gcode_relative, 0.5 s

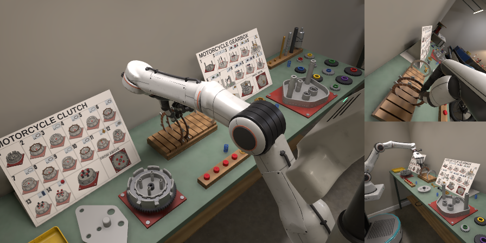R 706 158 999, 4 -9 -99, 39 -92 10, 0, tips 21 56 177, 23 77 179, 9 61 105, -14 57 94, -30 56 84. Base. Camera -196 434 1727, 74 -25 -63, -33 -95 -1

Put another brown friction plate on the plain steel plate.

G91 G1 X-5.8 Y1.4 Z40.7 A3.2 B1.5 C-8.7 S0.4
M100 (thumb) 4.0 29.5 -14.4
M100 (index) 6.1 -30.0 -14.9
M100 (middle) 0.1 0.2 -7.0
M100 (ring) 0.1 -0.1 -5.4
M100 (little) 1.3 0.8 -5.2
